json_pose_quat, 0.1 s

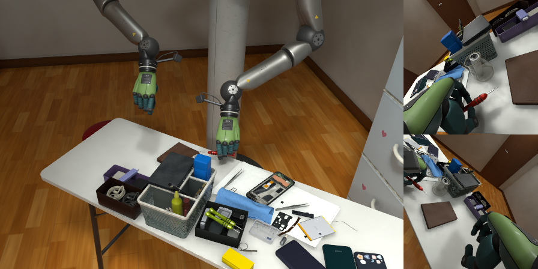R 394 -131 125, 5 1 -100, 93 35 5, 10, tips 18 29 106, 18 65 107, 7 43 74, -10 40 66, -22 39 59. L 413 142 29, 5 2 -100, -96 -27 -5, 0, tips 18 -35 105, 19 -56 107, 6 -43 67, -9 -40 59, -21 -39 54. Camera 1317 447 811, -75 -31 -59, -39 92 1
{"right": {"position": [0.394, -0.131, 0.125], "rotation": [0.018, 0.568, 0.822, 0.020], "gripper": 0.010, "thumb": [0.018, 0.029, 0.106], "index": [0.018, 0.065, 0.107], "middle": [0.007, 0.043, 0.074], "ring": [-0.010, 0.040, 0.066], "little": [-0.022, 0.039, 0.059]}, "left": {"position": [0.413, 0.142, 0.029], "rotation": [0.022, -0.797, 0.603, -0.016], "gripper": 0.000, "thumb": [0.018, -0.035, 0.105], "index": [0.019, -0.056, 0.107], "middle": [0.006, -0.043, 0.067], "ring": [-0.009, -0.040, 0.059], "little": [-0.021, -0.039, 0.054]}}

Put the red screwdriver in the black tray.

{"right": {"middle": [0.006, 0.043, 0.074], "little": [-0.021, 0.040, 0.059]}, "left": {"position": [0.413, 0.142, 0.040], "rotation": [0.022, -0.797, 0.603, -0.015], "thumb": [0.019, -0.041, 0.103], "index": [0.020, -0.050, 0.104], "middle": [0.006, -0.043, 0.065], "ring": [-0.010, -0.040, 0.058], "little": [-0.021, -0.039, 0.053]}}
